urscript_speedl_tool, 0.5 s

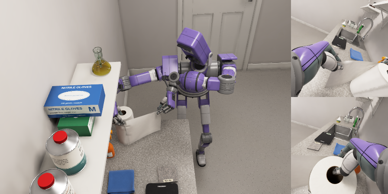R -219 1131 1018, 37 93 -9, -7 -7 -100, 27, tips 14 11 124, 22 53 127, 4 54 129, -13 49 123. L -10 1136 1084, -75 60 -28, -41 -9 91, 0, tips 13 -38 125, 17 -51 126, 6 -45 63, -10 -43 56. Camera 1342, -5 68 73, 100 7 0

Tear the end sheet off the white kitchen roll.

speedl(in_tool([-0.001, 0.000, 0.000, 0.00, 0.00, 0.00]), a=5) # right
rq_move(223) # right
set_thumb([0.000, 0.000, 0.000]) # right
set_index([0.000, 0.000, 0.000]) # right
set_middle([0.000, 0.000, 0.000]) # right
set_ring([0.000, 0.000, 0.000]) # right
speedl(in_tool([-0.059, -0.168, 0.002, -0.36, 0.07, -0.47]), a=5) # left
rq_move(255) # left
set_thumb([0.001, -0.003, 0.000]) # left
set_index([0.000, 0.000, 0.000]) # left
set_middle([0.000, 0.000, 0.000]) # left
set_ring([0.000, 0.000, 0.000]) # left
